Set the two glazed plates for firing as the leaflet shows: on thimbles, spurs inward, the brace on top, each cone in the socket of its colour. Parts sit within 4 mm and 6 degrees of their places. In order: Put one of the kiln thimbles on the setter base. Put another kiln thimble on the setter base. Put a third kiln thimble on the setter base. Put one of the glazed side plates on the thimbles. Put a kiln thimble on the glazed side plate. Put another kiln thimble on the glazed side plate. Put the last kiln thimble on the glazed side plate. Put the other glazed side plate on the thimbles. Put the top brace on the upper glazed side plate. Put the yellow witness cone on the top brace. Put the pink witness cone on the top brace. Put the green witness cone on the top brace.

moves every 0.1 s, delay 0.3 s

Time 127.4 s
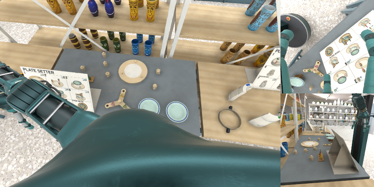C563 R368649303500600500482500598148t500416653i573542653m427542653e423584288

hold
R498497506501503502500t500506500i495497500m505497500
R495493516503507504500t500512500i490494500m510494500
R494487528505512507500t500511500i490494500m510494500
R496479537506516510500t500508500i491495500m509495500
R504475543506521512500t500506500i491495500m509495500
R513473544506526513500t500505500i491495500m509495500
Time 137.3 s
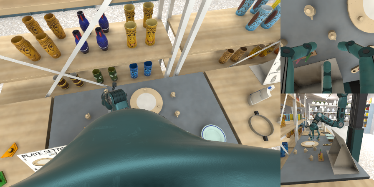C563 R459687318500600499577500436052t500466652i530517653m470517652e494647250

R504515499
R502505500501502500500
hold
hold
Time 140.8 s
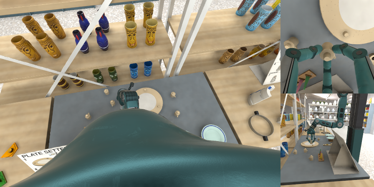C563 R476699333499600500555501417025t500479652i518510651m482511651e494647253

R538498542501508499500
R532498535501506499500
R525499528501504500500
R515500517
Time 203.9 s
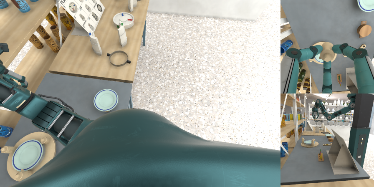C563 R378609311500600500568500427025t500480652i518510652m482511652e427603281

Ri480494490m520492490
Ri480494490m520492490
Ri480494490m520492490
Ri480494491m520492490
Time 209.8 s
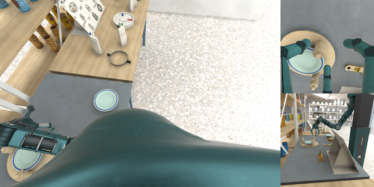C563 R377666279499600500583501445084t500450652i543525652m457525653e452635257

R555501540500519499500t500485500i515509499m485509499
R555500541500519499500t500485498i515509496m485509496
R554499542500518499500t500483494i514508493m486508493
R554499543500517499500t500487494i510506494m490506494
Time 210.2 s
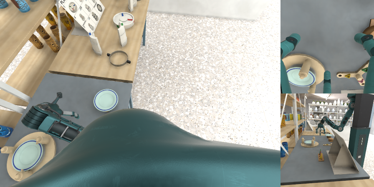C563 R400666296499600500568501426130t500427653i564537653m437537653e465641261

R553499542500517499500t500492495
R550502538500515499500
R545506533501512499500m499501499
R535510525501508499500
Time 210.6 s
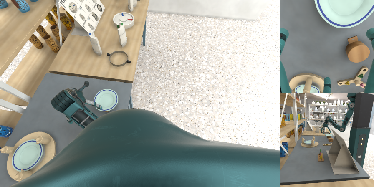C563 R423666314499600500546500411148t500407648i581547647m419547647e475644264

R524513518500505499500
R513510510500503499500
hold
hold
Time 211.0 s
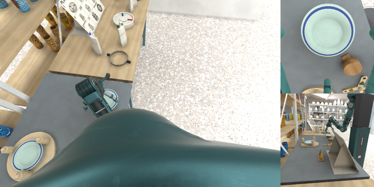C563 R441668328499600500529500404148t500404645i583548646m417548646e481644266

R499500500501500500500
hold
hold
R499507500
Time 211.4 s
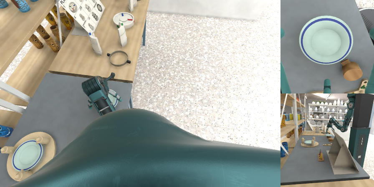C563 R445670330500600499527499404148t500404645i583548646m417548645e482644266

R498516500
R498522500
R499522500
R499518500
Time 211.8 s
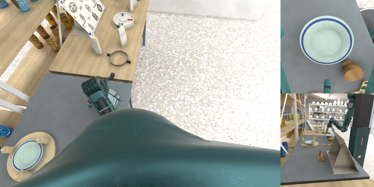C563 R444671331500600500527500404148t500404645i583548646m417548645e482645266

R499513500
R500507500
hold
hold
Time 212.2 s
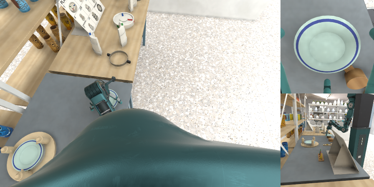C563 R444680331500600500527500404148t500404645i583548646m417548645e484645263

hold
Rt500507504i494497504m505497504
Rt500512507i489494507m510494507
Rt500512506i489494506m511494506
Rt500509504i490494504m511494504
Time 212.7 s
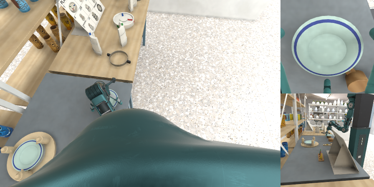C563 R444682331500600500527500404148t500404645i583548646m417548645e484646262

Rt500506501i497498501m504498501
Rt500504500i496498500m504498500
Rt500497499i493496502m507496502
Rt500505502i480489505m520489505
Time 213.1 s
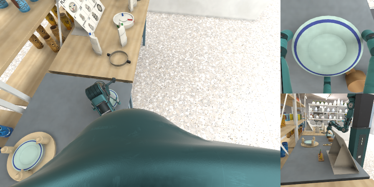C563 R444682331500600500527500404148t500417652i572541652m428541652e484646262

Rt500516504i469482505m531482505
Rt500520504i469482504m531482504
R499494500
R499483500i471482504m528483504
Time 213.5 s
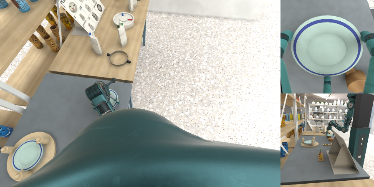C563 R444682331500600500527500404144t500417652i569540653m432539653e484646262

R496469497t500517504i472483504m527484504
R491459492500499500500t500515503i474484504m525485504
R479459482500498500500t500513503i476485504m523485504
R464467471499498500500i478485504m521486504
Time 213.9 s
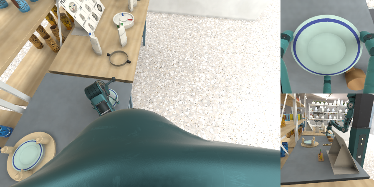C563 R444679330500600500527500404142t500418652i568539653m433539653e484645263

R454480462499498500500t500513503i480486504m519487504
R450492458500497500500t500512503i481486504m518487504
R449499456500497500500i481486504m518487504
R449500456499497500500t500511503i482486504m517487504
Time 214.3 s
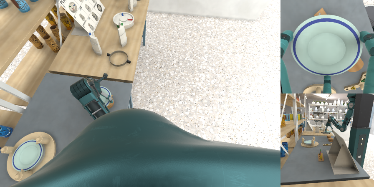C563 R435663323500600500529500404142t500418652i568539653m433539653e477643267

R448500456499497500500i482486504m517487504
R447499457499497500500i482486504m517487504
R447498457500497500500t500512503i482485504m517486504
R448498458500497501500t500513503i482485504m518486503
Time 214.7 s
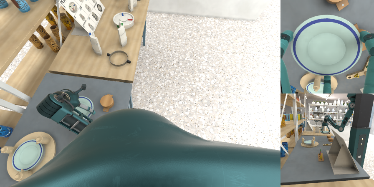C563 R414661305500600500533500405143t500418652i568539653m433539653e467642263

R448498458500497501500i481484504m518486503
R448499458499498501500i482484504m518485503
R448500458499498501500i482484504m517486503
R448500458500497501500i483484504m516486504
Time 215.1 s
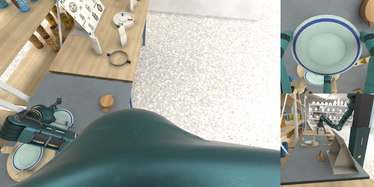C563 R391661287501600500537500407143t500417652i568539653m433539653e453636257

R450500461i483484504m515486504
R456501464500498501500t500512503i484484504m515486504
R465504471i484484504m515486503
R474508479499499501500t500513503i484484504m515485503
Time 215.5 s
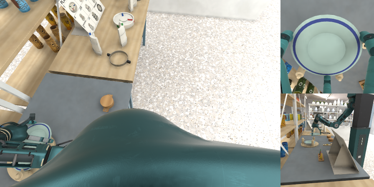C563 R369661268501600500540500408143t500417652i568539653m433539653e438626250

R484508488i484483504m516485504
R493504495i484483504m515485504
Ri485484504m514485504
Rt500514504i485484504m514485504
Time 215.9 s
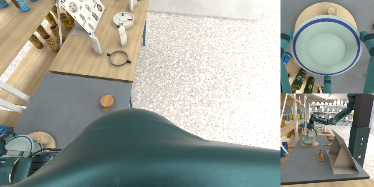C563 R354663256501600500542500409143t500417652i568539653m433539653e426613244

Ri485483504m514485504
Rt500515504i484483504m515484504
Rt500517504i481481504m518483504
R501500501t500519504i479479504m520481503
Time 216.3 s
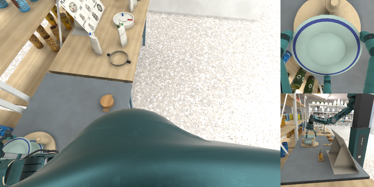C563 R352665254500600500542500409143t500418652i568539653m433539653e425611243

Rt500520504i478479504m520481503
Ri479479504m520481503
Rt500519504i479479504m519481503
Rt500516504i480479504m518482504
R500501499i481480504m516482504
R500509498i482480504m516483504
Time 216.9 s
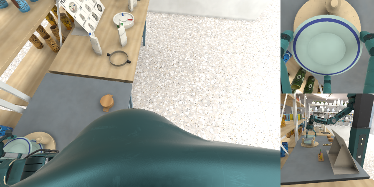C563 R352665254500600500542500409142t500418652i568539653m433539653e425612243

R500517498t500518504i483480504m515483503
R501521499t500519504i482480504m516483503
R501521499i482480504m516482504
R500517500t500518504i483480504m515483504
R500512500t500517504i483480504m515483504
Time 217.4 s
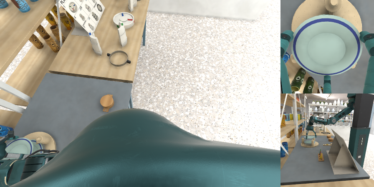C563 R352669254500600500542500409143t500418652i568539653m433539653e425612243

Rt500518504i483480504m514483504
R500502500t500519504i483480504m515483503
R500500500i483480504m515482503
Ri483479504m515482503
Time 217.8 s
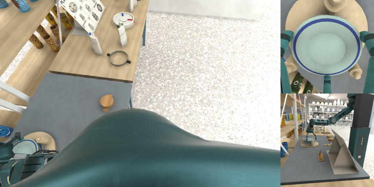C563 R352676254500600500542500409143t500418652i568539653m433539653e425611243

Rt500513503i487485503m512489503
Rt500505502i496495502m504496502
R500499501t500499500i501500500m499500500
Rt500499500m499501500
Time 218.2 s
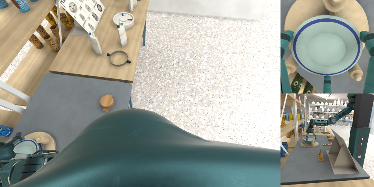C563 R352677254500600500542500409143t500418652i568539653m433539653e425611243

Rt500499500i501501500m499501500
Rt500498500i502501500m498501500
R500498500t500495498i505503499m495503499
R500490499t500492496i509505496m491505496
R501481499i507504496m492504496
R501475499
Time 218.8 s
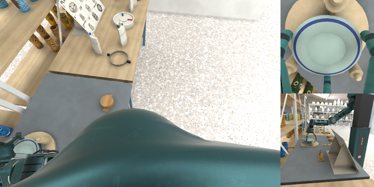C563 R352677254500600500542500409148t500415652i571541652m430541653e425611243

R501475500t500499499
R500483500m499501499
hold
hold
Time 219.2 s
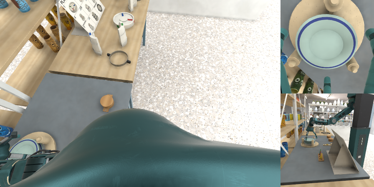C563 R352670254500600500542500409148t500407648i579546649m421545649e426612243

hold
R510500498501496500500t500504503i497498502m503498502
R522500494501492500500t500510504i492496504m508495504
R536501489500486500500t500513504i489494504m511494504
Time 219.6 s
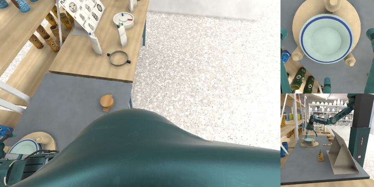C563 R352666254500600500542500409148t500407648i580546648m420546648e425612243

R546499485500481499500t500510502i490494502m509495502
R555500482500474499500i491495501m508495501
R560501480500469499500i490494500m510494500
R564501479500465499500t500503500i489494500m511494500
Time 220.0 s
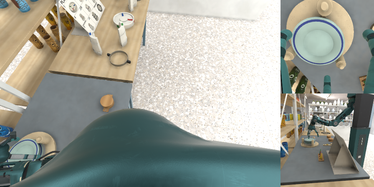C563 R360666251499600500552501415148t500417652i573542652m427542651e434622242

R565500478499464499500t500508500i490494500m511494500
R565501478499465499500t500510500i489494500m511494500
R562503478498468499500t500510500i489494500m511494500
R556508481498473499500t500508500i489494500m511494500
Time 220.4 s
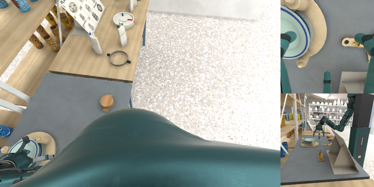C563 R385665243499600501583501444127t500423653i560534652m440535652e457639242

R549513485498479499500t500508500i489494500m511494500
R536517489498485499500t500509500i489494500m511494500
R523518492498490499500t500510500i490494500m510494500
R511513496499495499500t500510500i490494500m510494500
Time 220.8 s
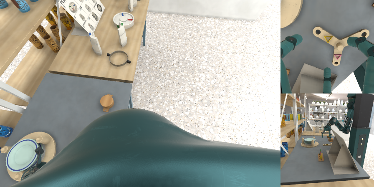C563 R411667235499600499599501487099t500435653i547527652m453527652e481646245

Rt500509500i490494500m510494500
Rt500512500i496498500m504498500
Rt500512500i496498500m504498500
Rt500512500
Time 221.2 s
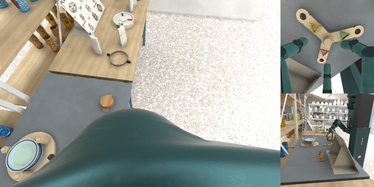C563 R422673231500600498600500503072t500447653i534520652m465520652e495647248

Rt500502499i497498499m503498499
Rt500508498i488493496m513493496
Rt500504500i500500501m501500500
Ri503502501
